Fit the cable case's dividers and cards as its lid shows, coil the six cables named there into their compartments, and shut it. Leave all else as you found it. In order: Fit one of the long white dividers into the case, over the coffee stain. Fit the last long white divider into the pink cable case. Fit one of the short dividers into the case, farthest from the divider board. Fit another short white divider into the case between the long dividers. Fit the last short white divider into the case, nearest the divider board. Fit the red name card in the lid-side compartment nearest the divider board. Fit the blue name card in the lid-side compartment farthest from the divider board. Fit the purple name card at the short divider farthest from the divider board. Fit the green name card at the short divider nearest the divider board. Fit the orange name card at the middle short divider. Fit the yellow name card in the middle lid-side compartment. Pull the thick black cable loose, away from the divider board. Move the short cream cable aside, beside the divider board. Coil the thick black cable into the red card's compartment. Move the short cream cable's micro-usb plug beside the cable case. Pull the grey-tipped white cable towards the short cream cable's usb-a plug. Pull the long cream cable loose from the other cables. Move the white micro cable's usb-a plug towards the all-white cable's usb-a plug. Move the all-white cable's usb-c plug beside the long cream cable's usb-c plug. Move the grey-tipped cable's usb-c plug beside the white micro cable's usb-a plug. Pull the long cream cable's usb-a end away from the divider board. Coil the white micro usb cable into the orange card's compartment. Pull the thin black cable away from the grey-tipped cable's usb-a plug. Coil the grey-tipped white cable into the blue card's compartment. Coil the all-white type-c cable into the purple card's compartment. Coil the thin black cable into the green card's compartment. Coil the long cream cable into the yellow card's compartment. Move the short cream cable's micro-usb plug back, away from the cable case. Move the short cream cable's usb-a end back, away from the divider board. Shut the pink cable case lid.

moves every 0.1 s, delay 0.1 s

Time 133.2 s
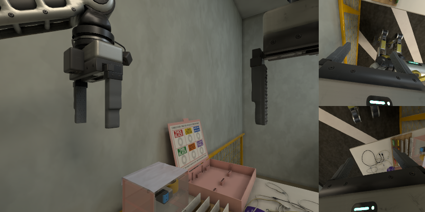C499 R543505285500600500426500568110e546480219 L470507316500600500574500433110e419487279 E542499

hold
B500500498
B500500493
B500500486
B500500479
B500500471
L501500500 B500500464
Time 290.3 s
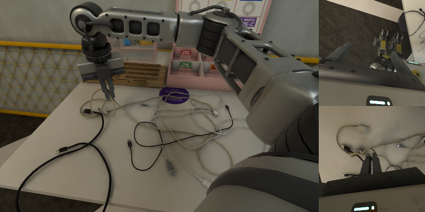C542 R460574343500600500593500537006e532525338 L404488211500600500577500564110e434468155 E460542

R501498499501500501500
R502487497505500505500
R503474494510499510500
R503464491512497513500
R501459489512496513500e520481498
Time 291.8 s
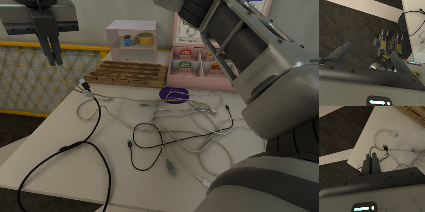C542 R436538331475595516578510561004e518508333 L404488211500600500577500564110e434468156 E460542

R469494524503490499500
R479493535504490499500
R488493542504491498500
R495494545504492498500
R503495545505492498500
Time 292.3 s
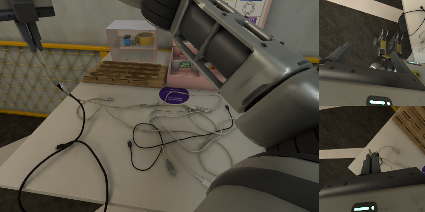C542 R422535345475596516567504574004e502506325 L404488211500600500577500564110e434468156 E460542

R510496545505493498500
R515498543504495497500
R518500541504496497500
R516500534503497498500
R513500526502498499500
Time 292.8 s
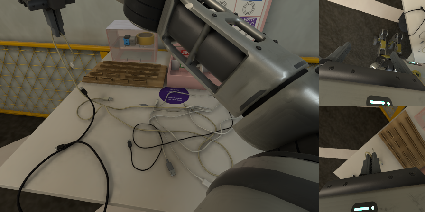C542 R427533368478595520558496582004e497505320 L404488211500600500577500564110e434468156 E460542

R506500513
R502500505
hold
R500499500501500500500
hold
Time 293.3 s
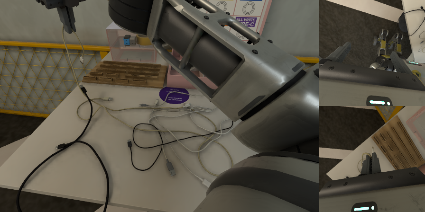C542 R430534375478595521556494583004e492505316 L404488211500600500577500564110e434468156 E460542

hold
R500501500
hold
hold
hold
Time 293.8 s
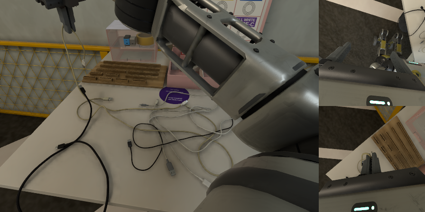C542 R430533375478595522556493583004e494505318 L404488211500600500577500564110e434468156 E460542

hold
hold
hold
hold
hold
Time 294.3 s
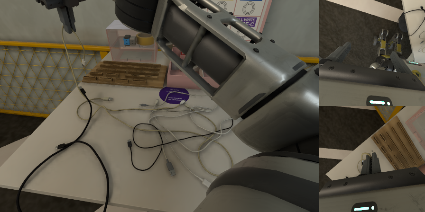C542 R430533375478595522556494583004e494505318 L404488211500600500577500564110e434468156 E460542

hold
hold
hold
hold
hold
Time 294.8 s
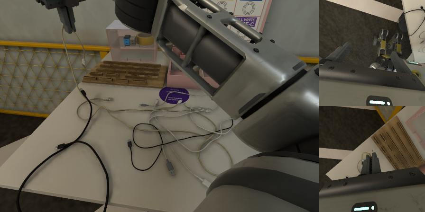C542 R430533375478595522556494583004e494505318 L404488211500600500577500564110e434468156 E460542

hold
hold
hold
hold
hold
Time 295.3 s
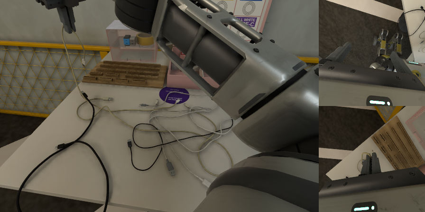C542 R430533375478595522556494583004e494505318 L404488211500600500577500564110e434468156 E460542

hold
hold
hold
hold
hold
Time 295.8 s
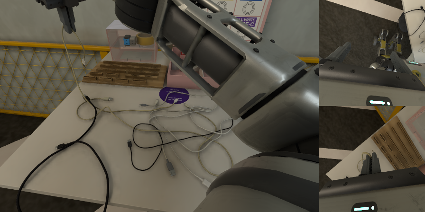C542 R430533375478595522556494583004e494505318 L404488211500600500577500564110e434468156 E460542

hold
hold
hold
hold
hold
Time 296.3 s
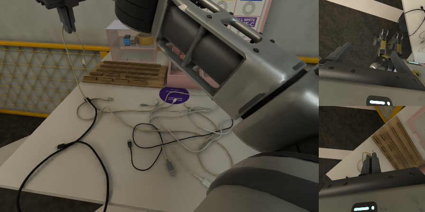C542 R430533375478595522556494583004e494505318 L404488211500600500577500564110e434468156 E460542

R509489507502500500500
R520477515505501501500
R530466521507501502500
R535461522508501503500
R537457516507501503500
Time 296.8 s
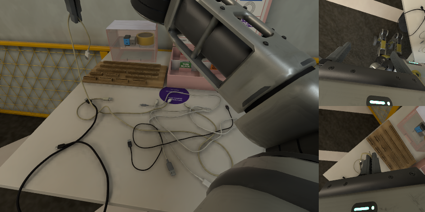C542 R438525380477593528557489582004e502502322 L404488211500600500577500564110e434468156 E460542

R538455509506500504500
R538454501505499504500
R538454495504499504500
R537455491503499504500
R537455490503499505500
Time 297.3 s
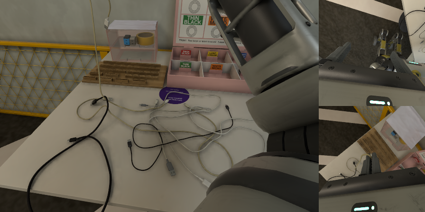C542 R458501384471588538557484580004e522493327 L404488211500600500577500564110e434468156 E460542

R537455490503500506500
R537455490504500507500
R537455490505500508500
R537455489506500509500
R537455488506501510500
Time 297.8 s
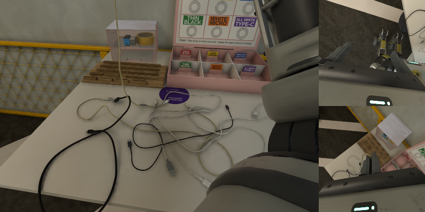C542 R478477378461581544559485580004e539486325 L404488211500600500577500564110e434468156 E460542

R537455488507501511500
R537454489507500513500
R537454490508500515500
R538454490509500517500
R538454490510499519500
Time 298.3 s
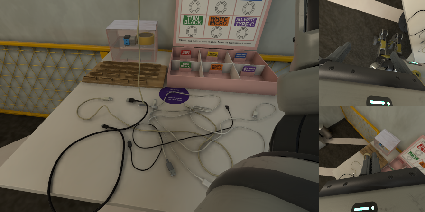C542 R497453372445564553562489578004e553482321 L404488211500600500577500564110e434468156 E460542

R538453490511498521500
R539453490511497523500
R541455491512497525500
R545458491512498526500
R550464492511498525500
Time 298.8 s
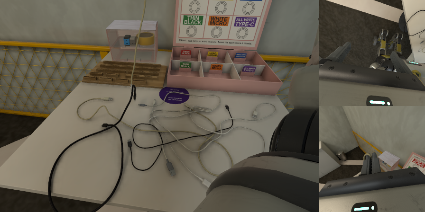C542 R518428367424526560562498579004e566484318 L404488211500600500577500564110e434468156 E460542

R553471492510499524500
R557480493509500522500
R559486494508501520500
R560492495507502518500
R556495495506502517500
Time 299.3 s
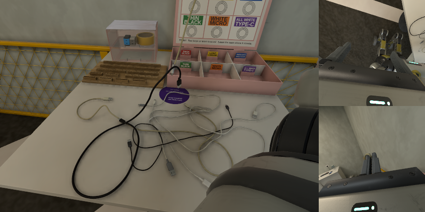C542 R547415363422482560559510580004e579495318 L404488211500600500577500564110e434468156 E460542

R545497496504501513500
R532498497503501509500
R516499499502500505500
hold
hold
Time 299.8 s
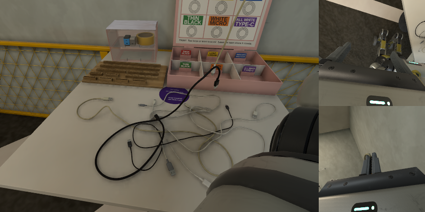C542 R568413361430461559558516580004e586502317 L404488211500600500577500564110e434468156 E460542

hold
hold
R500500500
hold
hold
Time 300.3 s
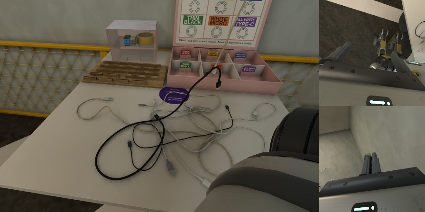C542 R568413361429461559558516580004e586502317 L404488211500600500577500564110e434468156 E460542

hold
hold
hold
hold
hold
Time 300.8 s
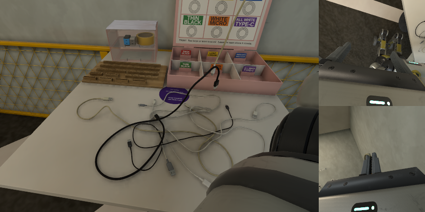C542 R568413361429461559558516580004e586502317 L404488211500600500577500564110e434468156 E460542

hold
hold
hold
hold
hold
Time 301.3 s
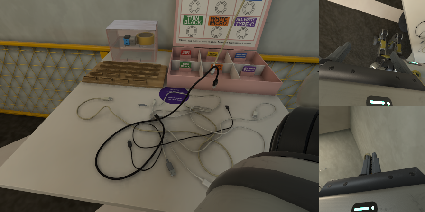C542 R568413361429461559558516580004e586502317 L404488211500600500577500564110e434468156 E460542

hold
hold
R498516496497500494500
R496533492493499487500
R497546489491498482500
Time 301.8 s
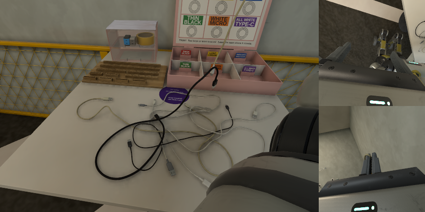C542 R568415360428464560558516580004e586503317 L404488211500600500577500564110e434468156 E460542

R496552488490498480500
R495555493488499481500
R493555501487500482500
R490552511487501484500
R488548519488502487500
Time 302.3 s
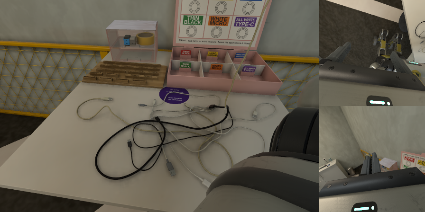C542 R565442357421502562562512578004e591511316 L404488211500600500577500564110e434468156 E460542

R481544521489501488500
R474541519490500487500
R466535514492499485500
R461531509494497484500
R458529506495496485500
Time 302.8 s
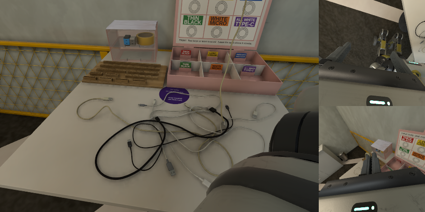C542 R554465366427532560565510575004e592518316 L404488211500600500577500564110e434468156 E460542

R457528506495495485500e494494504
R458528506495495485500e492492506
R459528505495495486500
R459530505495496486500
R460531505495496486500
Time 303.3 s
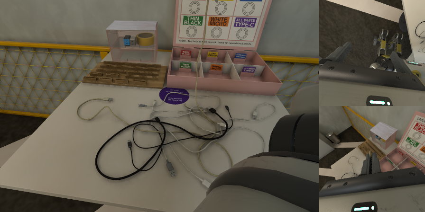C542 R531481369435557550560500580004e588515320 L404489211500600500577500564110e434468155 E460542

R461531504494495487500
R462532503494495488500
R462532503494496488500
R462532503494496488500
R462533503494496488500
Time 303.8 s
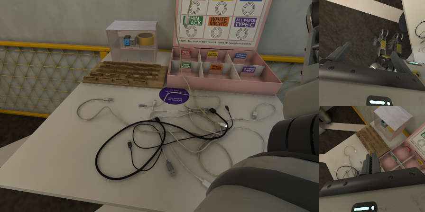C542 R510498371447576538553495585004e579512326 L404489211500600500577500564110e434468155 E460542

R463533503494496489500e475492510
R463533503494497490500
R463531503494497490500
R463532503495498491500
R463532503496499492500
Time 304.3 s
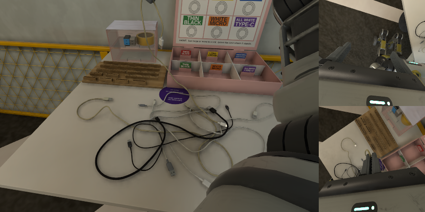C542 R490515373462589525546495589004e564508332 L404488211500600500577500564110e434468155 E460542

R463533503496500493500
R462533503496501493500
R462533503496501494500
R463532503497501495500
R463532503497502495500
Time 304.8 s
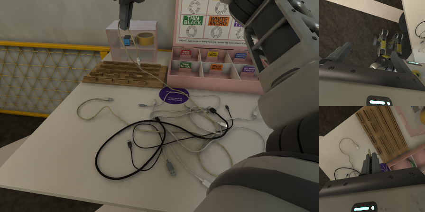C542 R470533374475595518545495589004e544508336 L404488211500600500577500564110e434468155 E460542

R463532503497502495500
R464533502498502496500
R466533502
R468532501501501499500
R471531501
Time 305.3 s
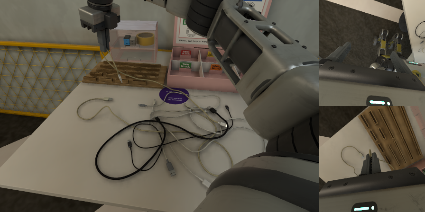C542 R451551376483598514548496588004e523513335 L404488211500600500577500564110e434468155 E460542

R473532500502500500500
R474532501503500501500
R475533500503500502500
R476533499503500502500
R479535498503500503500
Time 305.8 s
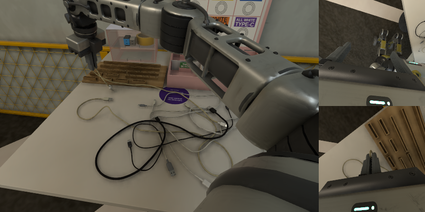C542 R437568376483597517548493587004e509521332 L404488211500600500577500564110e434468155 E460542

R483536497503500503500
R488533498502500502500
R491525497501500502517
R495514498
hold
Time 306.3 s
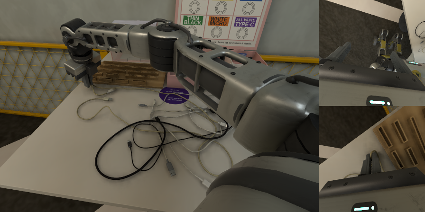C542 R428585375479595521549491587018e504530330 L404488211500600500577500564110e434468155 E460542

hold
R500497500
R500489501
R500479500
R500469500
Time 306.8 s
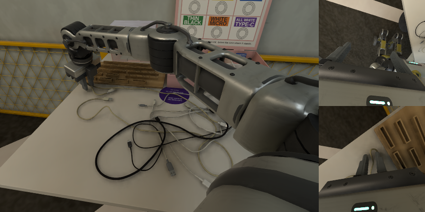C542 R428584375478595521549492587021e504529330 L404488211500600500577500564110e434468155 E460542

R500464500
R500462500
R500465499
R500472500
R500480500
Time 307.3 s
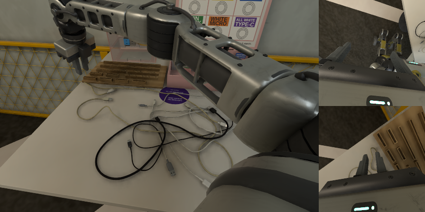C542 R428566375478595521549492587021e503521329 L404488211500600500577500564110e434468155 E460542

R500490500
hold
hold
hold
R514501497501491498510
R529501493502481496500
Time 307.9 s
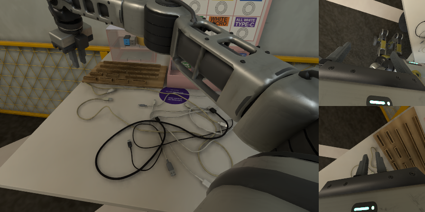C542 R428561375478595521549492587021e502518328 L404488211500600500577500564110e434468155 E460542

R546502489503472493500
R554503485503466491500
R560503484503463491500
R561503484503462491500
R562503485503461490500
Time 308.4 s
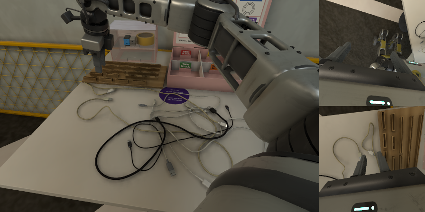C542 R451562368481597516499483599031e530519338 L404488211500600500577500564110e434468155 E460542

R561503485503461490500
R561503484503461491500
R561503484502461491500
R561503485501461492500
R561503485500461493500
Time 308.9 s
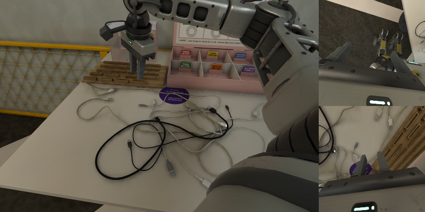C542 R483564360487599511433484572031e559521336 L404488211500600500577500564110e434468155 E460542

R561503484500461494500
R561503484499461494500
R561503484499461494500
R562503485498460494500
R562503485498460494500
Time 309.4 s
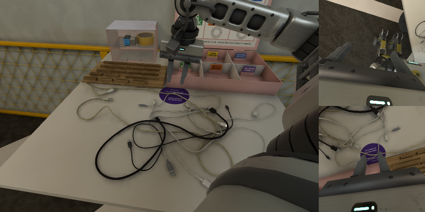C542 R515565352493600504401493510031e585526324 L404488211500600500577500564110e434468155 E460542

R559505486499462495500
R546516488499471496500
R530527493499481497500e518507476
R514530497500491498500e509506487
R505525499500497499500e503503494
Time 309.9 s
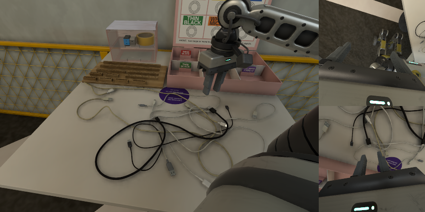C542 R541572345499600500411499454031e601530307 L404488211500600500577500564110e434468156 E460542

R500514500e500501498
R500505500
hold
R500500500
R500501499
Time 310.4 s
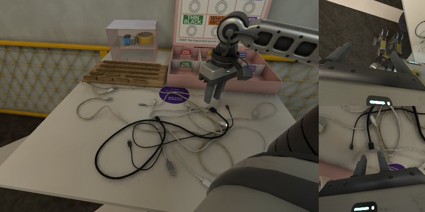C542 R542578345500600500412500452031e602530305 L404488211500600500577500564110e434468156 E460542

R502506495500502500500
R504511491500503500500
R505513489500503500500
R505513490
R503512494500501500500
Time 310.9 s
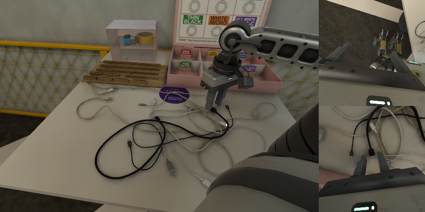C542 R544583341500600500411500455031e604530303 L404488211500600500577500564110e434468156 E460542

R501511498
R500507500
R500502500500500500469
hold
hold
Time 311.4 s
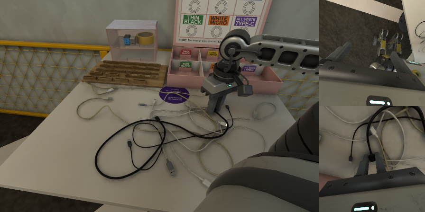C542 R544586340500600500410500456015e605530301 L404488211500600500577500564110e434468156 E460542

hold
R500498501
R500486500
R499471499501502502500
R498458495503509507500e506507488
R497449491504517513500e510512481
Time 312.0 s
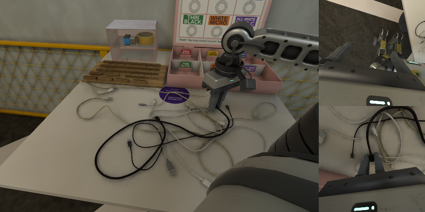C542 R544580340499600501410499457015e605530301 L404488211500600500577500564110e434468156 E460542

R495443489505523520500
R492440487506527524500
R487437488504528528500
R482436491502526530500e501513494
R477435495500523533500e498510502
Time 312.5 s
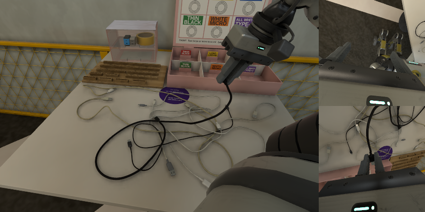C542 R540551334467593517406467494015e609537290 L404488211500600500577500564110e434468156 E460542

R474435497499521535500e497505505
R473434497498520535500e497502508
R474433498497520535500e496498511
R475432499493519535500e494493517
R477432500488516535500
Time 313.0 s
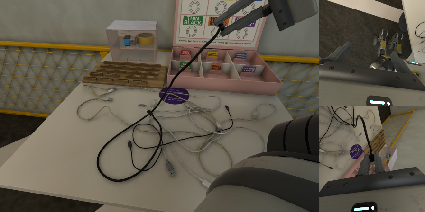C542 R528517332430561537446421527015e608540293 L404488211500600500577500564110e434468155 E460542

R479432501482512535500
R481432502476508536500
R482432503471503536500
R483431504467500537500
R485431505464498537500
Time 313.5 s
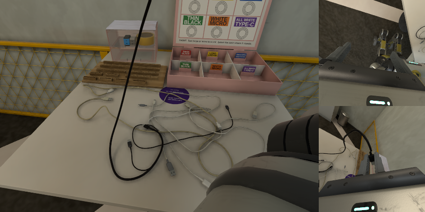C542 R518481332411524538506423563015e602530306 L404488211500600500577500564110e434468156 E460542

R487431506462497537500
R489430506461495536500
R492430506459492535500e477478520
R497431505457488534500e477476517
R501432504457484533500e478477514
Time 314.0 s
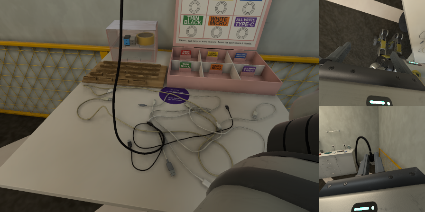C542 R512445335405486528529495596015e591519318 L404488211500600500577500564110e434468155 E460542

R505433504457479532500e478478512
R508435503457476531500
R512436503457474530500
R515437502458474529500
R521441501459475529500
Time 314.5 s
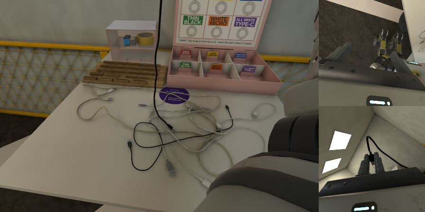C542 R515410336414451518475569568015e579507324 L404488211500600500577500564110e434468155 E460542

R527446499460477528500
R536451497462480527500
R545456493463483525500
R551462490466486522500
R552468488470488520500
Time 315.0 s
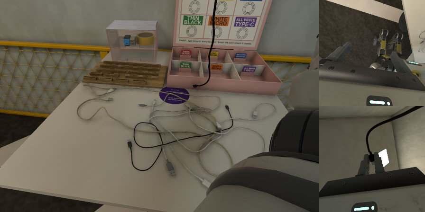C542 R532382334436430531426567496015e575493319 L404488211500600500577500564110e434468155 E460542

R543477491476491516500e493474483
R530485494483494511500e489479488
R515492498490497506500e492487493
Re497495497
hold
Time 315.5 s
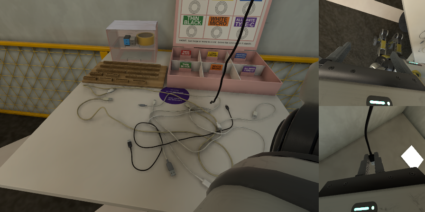C542 R551371330447431550415538464014e572480311 L404488211500600500577500564110e434468155 E460542

hold
hold
hold
hold
hold
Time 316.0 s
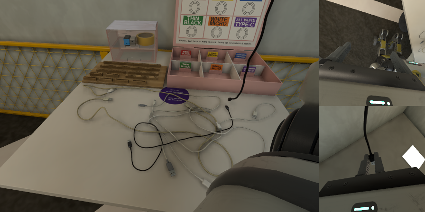C542 R551371330448431550415538464014e572480311 L404488211500600500577500564110e434468155 E460542

hold
hold
hold
hold
hold
